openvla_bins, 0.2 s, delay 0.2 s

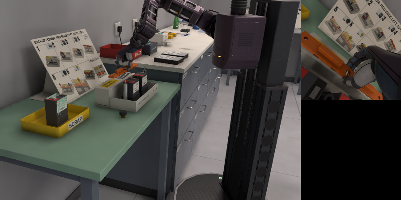R -117 -140 1333, -4 94 35, -94 -15 31, 21, tips 13 22 104, 19 55 105, 5 55 105, -8 33 50, -18 34 44. Base. Camera 484, 4 -93 -35

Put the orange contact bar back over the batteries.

142 129 122 128 128 128 18 128 128 128 128 128 128 128 128 128 128 128 128 128 128 128 128 128 128
